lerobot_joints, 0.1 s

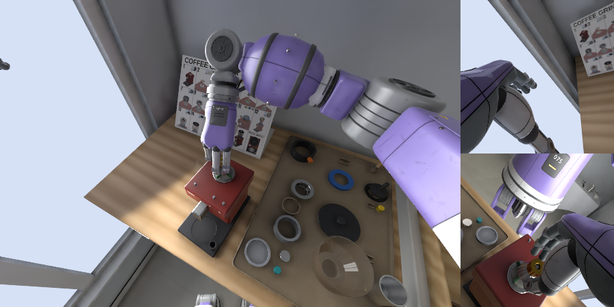R joints 83 13 -77 83 113 -104 -97, 339 21 233, 0 1 -100, -99 16 0, 36, tips 15 21 125, 24 73 125, 6 72 125, -10 40 66. L joints 81 102 -50 113 92 -70 14, 357 449 415, 9 0 -100, -100 0 -9, 96, tips 15 12 123, 21 -106 124, 4 -106 125, -13 -107 122. Torso joints 541. Base. Head 1 51. Camera 78 2 580, 63 1 -78, 2 -100 0
{"right_j1.pos": 83.5, "right_j2.pos": 13.3, "right_j3.pos": -77.4, "right_j4.pos": 82.7, "right_j5.pos": 112.9, "right_j6.pos": -103.8, "right_j7.pos": -96.9, "right_grip.pos": 38, "right_thumb_x.pos": 14.7, "right_thumb_y.pos": 21.2, "right_thumb_z.pos": 124.6, "right_index_x.pos": 23.8, "right_index_y.pos": 72.6, "right_index_z.pos": 125.0, "right_middle_x.pos": 6.3, "right_middle_y.pos": 72.5, "right_middle_z.pos": 125.3, "right_ring_x.pos": -9.8, "right_ring_y.pos": 40.0, "right_ring_z.pos": 66.1, "left_j1.pos": 80.8, "left_j2.pos": 101.6, "left_j3.pos": -50.5, "left_j4.pos": 112.5, "left_j5.pos": 92.5, "left_j6.pos": -69.6, "left_j7.pos": 14.2, "left_grip.pos": 100, "left_thumb_x.pos": 15.0, "left_thumb_y.pos": 12.0, "left_thumb_z.pos": 123.1, "left_index_x.pos": 21.1, "left_index_y.pos": -105.7, "left_index_z.pos": 124.2, "left_middle_x.pos": 4.0, "left_middle_y.pos": -106.2, "left_middle_z.pos": 125.3, "left_ring_x.pos": -12.5, "left_ring_y.pos": -106.9, "left_ring_z.pos": 121.5, "t1.pos": 541.0, "forward.pos": 0.0, "left.pos": 0.0, "turn_left.pos": 0.0, "pan.pos": 1.3, "tilt.pos": 51.1}

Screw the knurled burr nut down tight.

{"right_j1.pos": 84.4, "right_j2.pos": 12.5, "right_j3.pos": -78.9, "right_j4.pos": 81.6, "right_j5.pos": 113.4, "right_j6.pos": -104.7, "right_j7.pos": -99.8, "right_grip.pos": 38, "right_thumb_x.pos": 14.4, "right_thumb_y.pos": 20.9, "right_thumb_z.pos": 124.8, "right_index_x.pos": 24.3, "right_index_y.pos": 72.1, "right_index_z.pos": 125.8, "right_middle_x.pos": 6.3, "right_middle_y.pos": 73.0, "right_middle_z.pos": 125.4, "right_ring_x.pos": -9.8, "right_ring_y.pos": 40.0, "right_ring_z.pos": 66.0, "left_j1.pos": 80.7, "left_j2.pos": 101.5, "left_j3.pos": -50.5, "left_j4.pos": 112.5, "left_j5.pos": 92.4, "left_j6.pos": -69.5, "left_j7.pos": 14.3, "left_grip.pos": 100, "left_thumb_x.pos": 15.0, "left_thumb_y.pos": 12.0, "left_thumb_z.pos": 123.1, "left_index_x.pos": 21.1, "left_index_y.pos": -105.7, "left_index_z.pos": 124.2, "left_middle_x.pos": 4.0, "left_middle_y.pos": -106.2, "left_middle_z.pos": 125.3, "left_ring_x.pos": -12.5, "left_ring_y.pos": -106.9, "left_ring_z.pos": 121.5, "t1.pos": 541.6, "forward.pos": -0.1, "left.pos": 0.0, "turn_left.pos": 0.0, "pan.pos": 1.3, "tilt.pos": 51.1}
